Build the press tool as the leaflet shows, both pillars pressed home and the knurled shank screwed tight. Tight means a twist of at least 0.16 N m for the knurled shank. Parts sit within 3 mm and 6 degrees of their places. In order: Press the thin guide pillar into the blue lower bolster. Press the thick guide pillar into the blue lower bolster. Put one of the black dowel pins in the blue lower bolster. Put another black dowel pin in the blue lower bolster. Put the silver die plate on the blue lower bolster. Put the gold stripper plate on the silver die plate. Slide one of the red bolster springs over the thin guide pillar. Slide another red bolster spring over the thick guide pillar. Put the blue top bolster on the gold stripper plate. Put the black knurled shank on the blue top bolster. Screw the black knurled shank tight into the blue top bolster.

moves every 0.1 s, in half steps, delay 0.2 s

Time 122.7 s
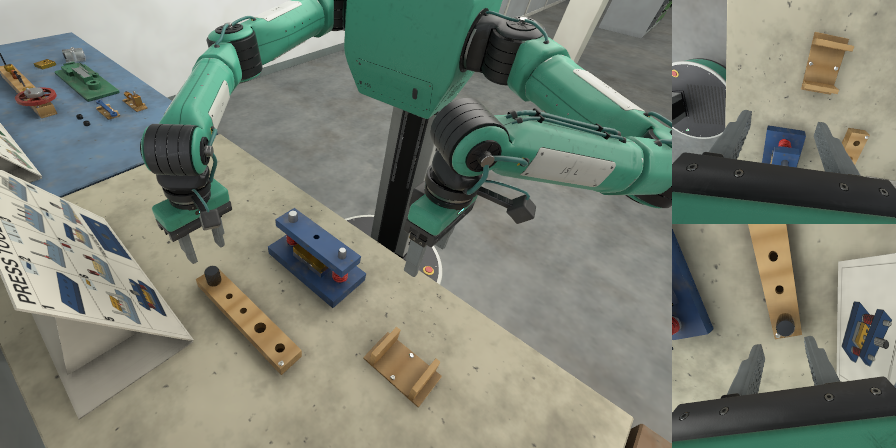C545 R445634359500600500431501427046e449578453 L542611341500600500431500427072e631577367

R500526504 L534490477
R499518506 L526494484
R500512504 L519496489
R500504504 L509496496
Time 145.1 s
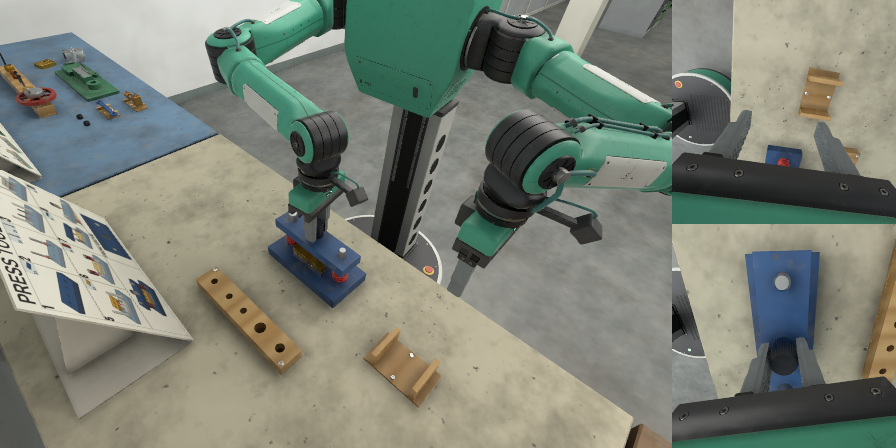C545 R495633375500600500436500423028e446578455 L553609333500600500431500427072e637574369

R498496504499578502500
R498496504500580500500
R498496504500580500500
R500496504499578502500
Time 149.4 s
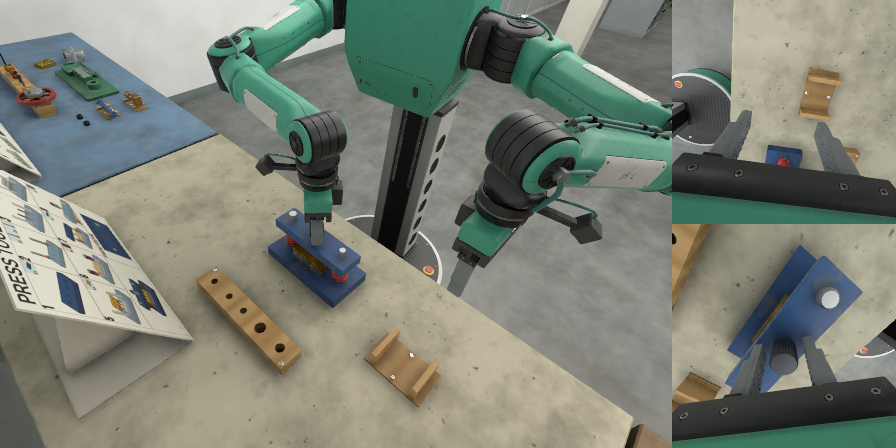C545 R495633375501600500481500598043e446582455 L553609333500600500431500427072e637574369

R500498504498440499500
R500496504498440499500
R500496504500440500500
R501498503500440500500
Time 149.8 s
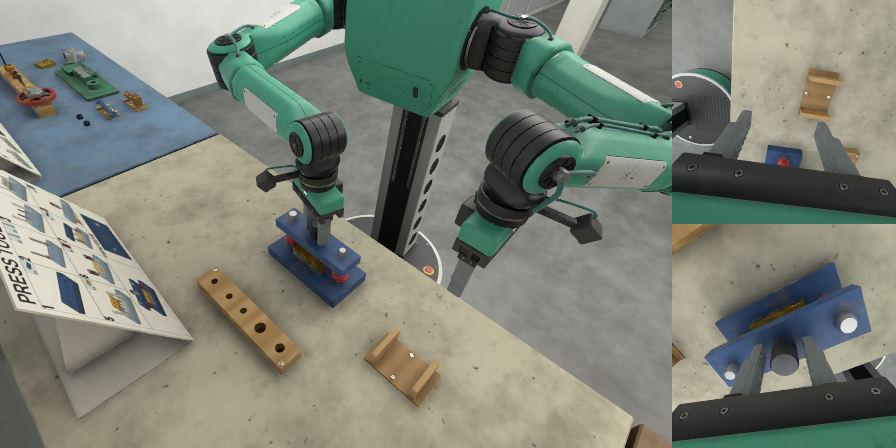C545 R495633375501600500439500579043e446581455 L553609333500600500431500427072e637574369

R501500503500440500500
R499498502500438500500
R499498502498438499500
R500498504498440499500
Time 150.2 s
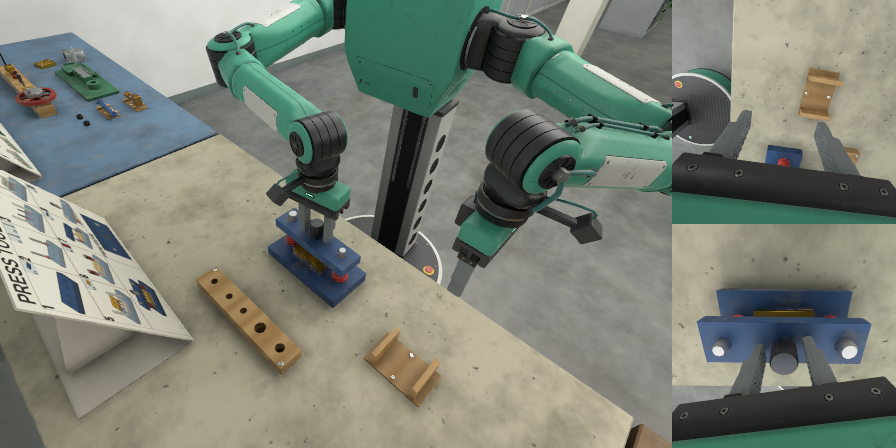C545 R495633375500600501410500543043e446580455 L553609333500600500431500427072e637574369

R500498504500440500500
R498496504500440500500
R499498502500440500500
R501498503500440500500
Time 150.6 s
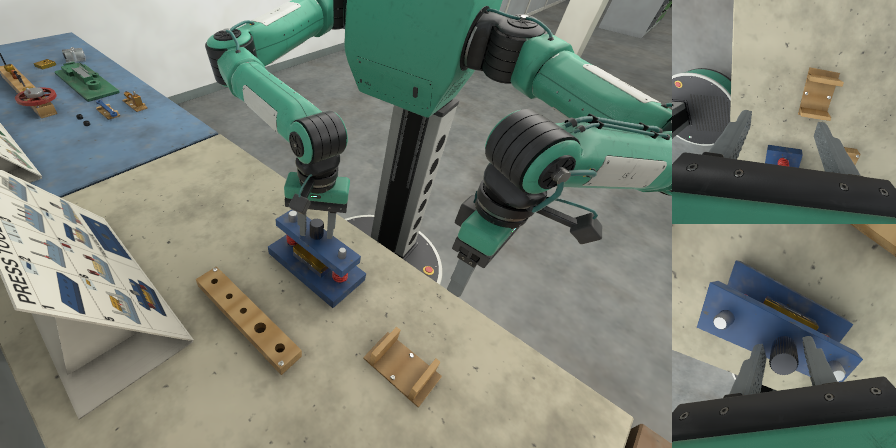C545 R495633375501600501400501498043e446579455 L553609333500600500431500427072e637574369

R501498503500440500500
R500496504498440499500
R500498504498440499500
R498498504500440500500
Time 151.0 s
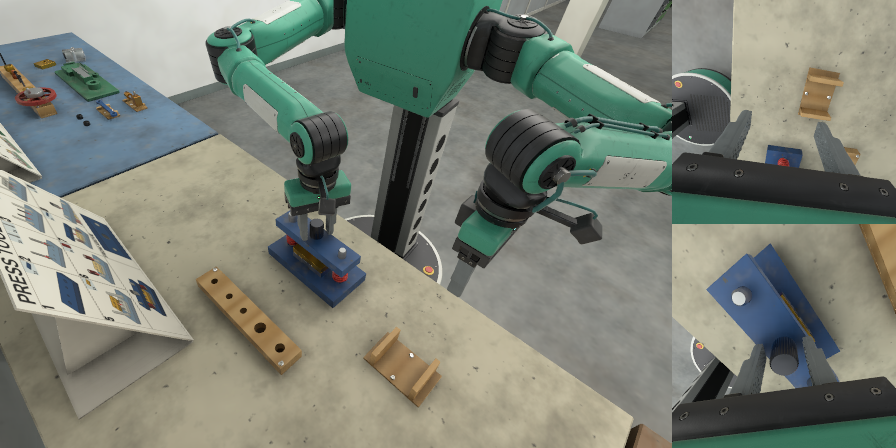C545 R495633375500600501411501454043e446578455 L553609333500600500431500427072e637574369

R499498502500440500500
R501498503500452500500
R501498503500478500500
hold
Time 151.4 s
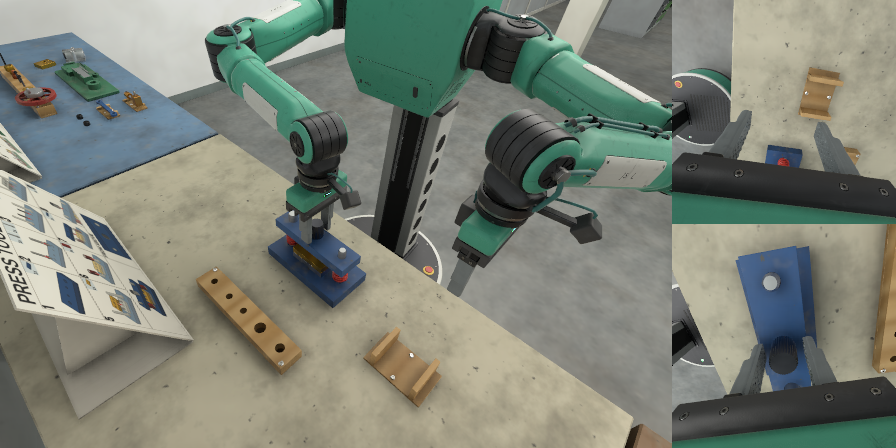C545 R495633375500600501440500420043e446577455 L553609333500600500431500427072e637574369

hold
R500498504
hold
hold
R498498504
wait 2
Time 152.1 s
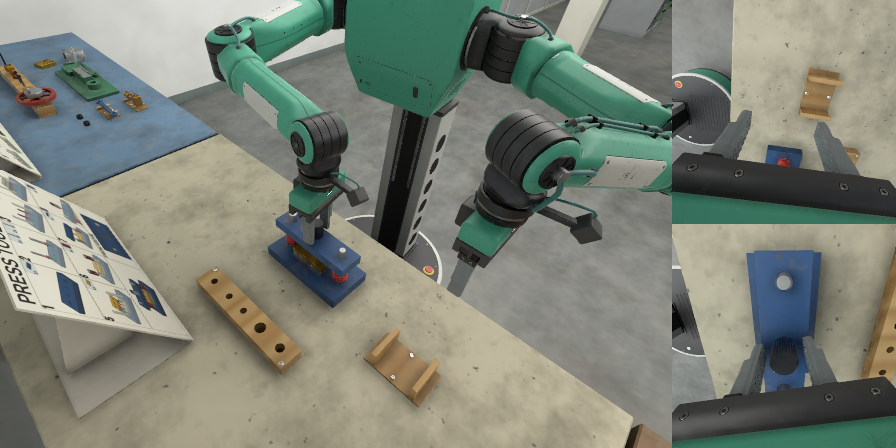C545 R495633375500600501444501417043e446577455 L553609333500600500431500427072e637574369

hold
R500498504500498500496
hold
R501498503500500500496
hold
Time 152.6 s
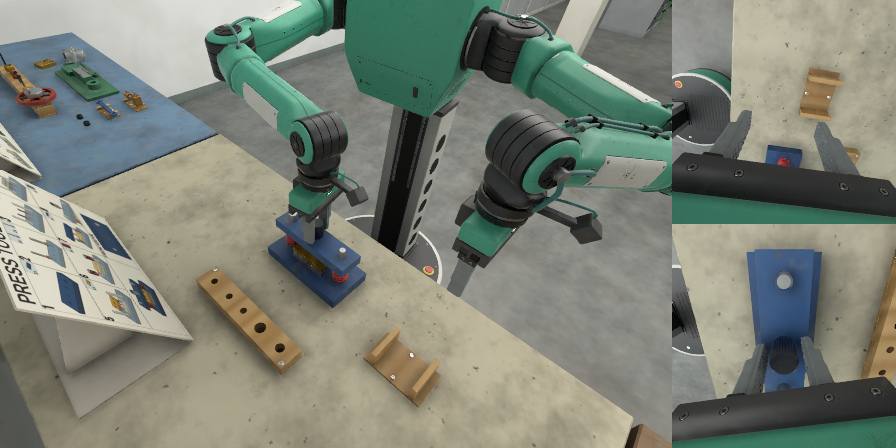C545 R495633376500600501445501416039e446577455 L553609333500600500431500427072e637574369

R499498502498500499496
R498498504
R500498504500500500496
hold
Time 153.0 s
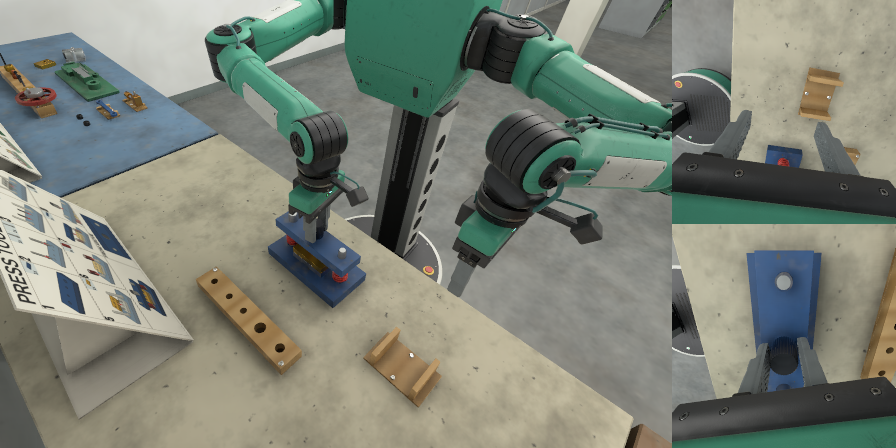C545 R495633375500600500445500416031e445577455 L553609333500600500431500427072e637574369

R501498503500500500496
hold
hold
hold
hold
hold
hold
hold
R500498504
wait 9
R499498502
hold
hold
R498498504500518500500
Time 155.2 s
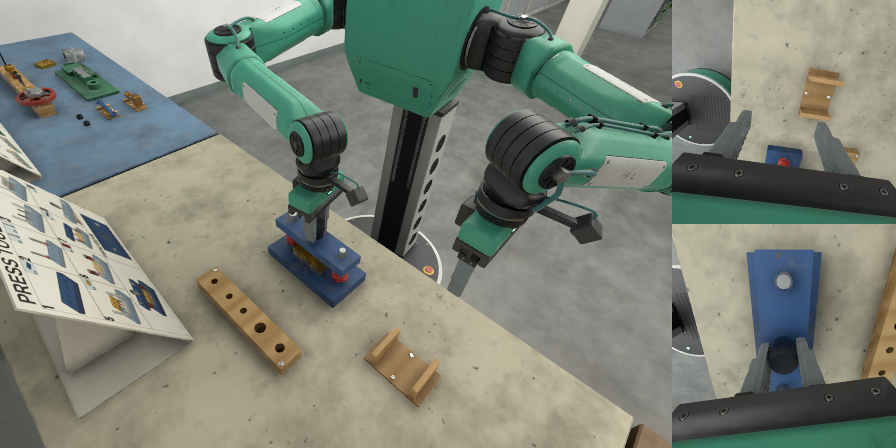C545 R495633375500600501445501416028e446577455 L553609333500600500431500427072e637574369

R500498504500550500500
R500498504500572500500
R500498504500578500500
R501498503500578500500
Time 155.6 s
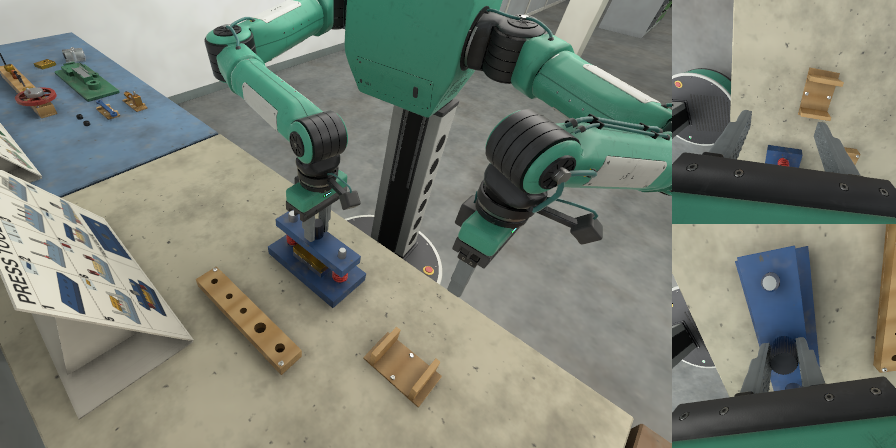C545 R495633375500600500421500438028e446577455 L553609333500600500431500427072e637574369

R501498503500578500500
R501498503500578500500
R499498502500578500500
R499498502500578500500
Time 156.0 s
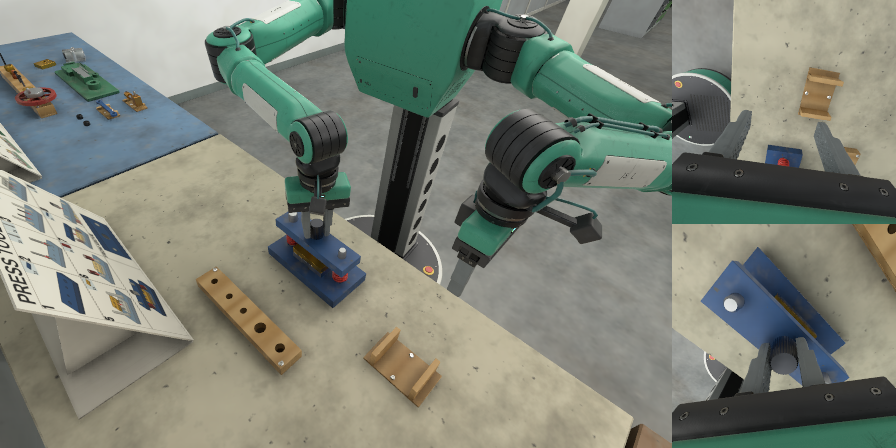C545 R495633375500600500400500493028e446578455 L553609333500600500431500427072e637574369

R499498502500578500500
R501498503500578500500
R501498503500578500500
R501498503500578500500
